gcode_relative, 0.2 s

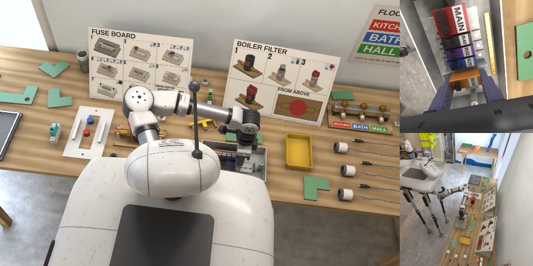R 588 -185 952, 0 0 -100, 100 1 0, 44. Base. Camera -199 -62 2237, 56 3 -83, 12 -99 5

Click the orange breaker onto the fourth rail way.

G91 G1 X-0.1 Y1.5 Z-14.2 A0.0 B0.0 C0.0 S34.0
